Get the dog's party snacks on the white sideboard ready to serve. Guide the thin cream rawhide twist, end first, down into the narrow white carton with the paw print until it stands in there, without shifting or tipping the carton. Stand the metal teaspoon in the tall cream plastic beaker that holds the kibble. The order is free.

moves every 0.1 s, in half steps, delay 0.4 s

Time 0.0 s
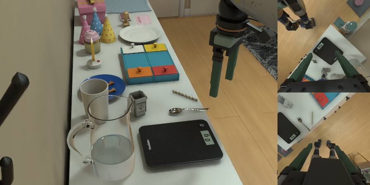C535 R581606487500600500559500581080e636558531 L553614415500600500441500419080e577552348

hold
R504500504
R510498512
R521498524
R534500539
R546502552
R555502559
R559500565
R561498571
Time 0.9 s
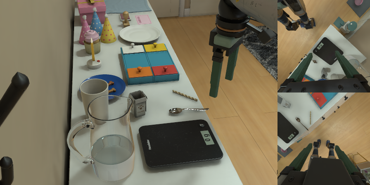C535 R585605491500600500559500581080e639558534 L553614415500600500441500419080e577552348

R560498568
R560498564
R555500559
R548502555
R534502544e548502520
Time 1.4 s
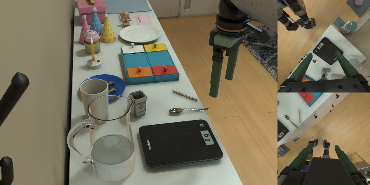C535 R600605508500600499559501581080e654560549 L553614415500600500441500419080e577553347

R523502530
R513500513
R506500505
hold
hold
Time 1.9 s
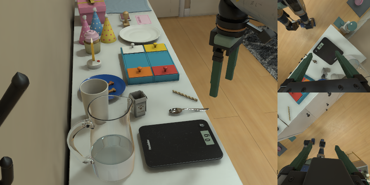C535 R613606522500600499559501581080e671563559 L553614415500600500441500419080e577553347

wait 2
L499502497500498500500
L496506494500492500500
L495510488501488498500
L495514484503484499500e507518486
L493518483504480497500
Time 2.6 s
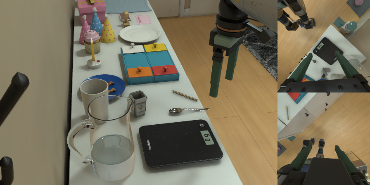C535 R614606524500600499559500581080e674563559 L553614415500600500441500419080e577552348

L494522481504476497500
L496528480503472495500e506536483
L497534483504470493500e506538483
L500540487504468493500e502550487
L504546493502468492500e502554487
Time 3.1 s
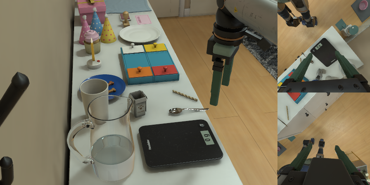C535 R614606524500600499559500581080e674563559 L551618411502600502454502411080e578557344

L506550501503470490500e496558494
L511552510503470490500e493566501
L516556521501472489500e487568507
L521560530500474487500
L523560547499476488500e477572529
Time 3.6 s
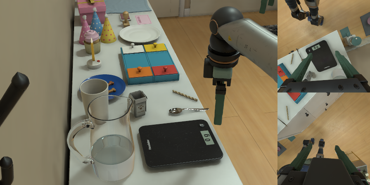C535 R614606524500600500559500581080e674563559 L552629408507600506481507402080e579570340

L529556555498480490500e477568538
L529548562497484492500e472560546
L531544567494488495500e467552557
L530538573492492498500e462544566
L532530574492494503500e462532571
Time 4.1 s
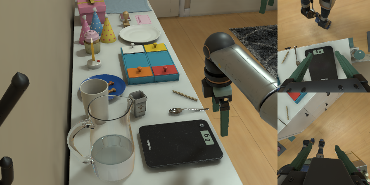C535 R614606524500600500559500581080e674563559 L557644416516598509507509401080e575588344

L533524572489496508500e462524577
L529518571489498513500e463514582
L523514565489500517500e465502583
L520510559489502521500e467490584
L513506554490502524500e472484582
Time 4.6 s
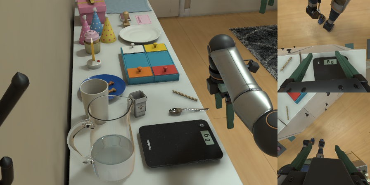C535 R614606524500600500559500581080e674563559 L566654435517598504516501401080e566602360

L507500548491502527500e477476582
L500496540493502532500e479466577
L496494536495502533500e484460572
L489492530495502533500e489462566
L485488526497502532500e494458562
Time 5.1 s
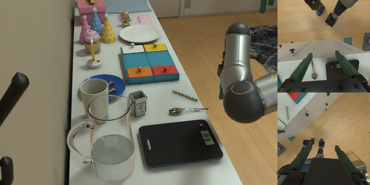C535 R614606524500600500559500581080e674563559 L571657452498600494516494401080e557602384

L482486522500502531500e496458552
L479486519499500529500e499460547
L481486515500500527500e502468541
L482486513502502523500e504472533
L484486510501502521500e504472529
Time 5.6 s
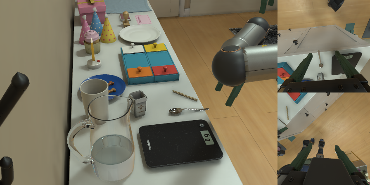C535 R614606524500600500559500581080e674563559 L568655460467594490516495401080e554592403

L486488506501500516500e502478519
L491492504500500509500e504486515
L494496504500500504500
hold
hold
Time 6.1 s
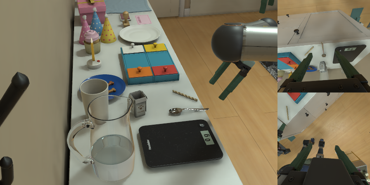C535 R614606524500600500559500581080e674563559 L563651464446584491516499401080e554583414

hold
L501504498500500500489
L501508498499500502479
L500516500
L498524499500500500481
L496528498
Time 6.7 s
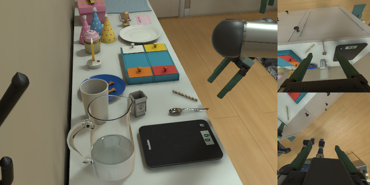C535 R614606524500600500559500581080e674563559 L562650465444582491516500401080e555581416

L496532500500500500487
L497534501
L496534503500502500491
L497532501
L497530501e503510504
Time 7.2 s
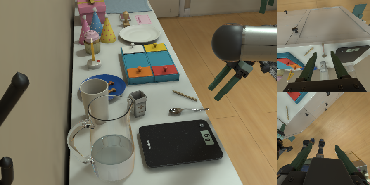C535 R614606524500600500559500581080e674563559 L562656464443582490516500401044e555584416

L497528501e503510504
L497524501e502510501
L496518500e502510501
L497512501e502508501
L500506500e500502500
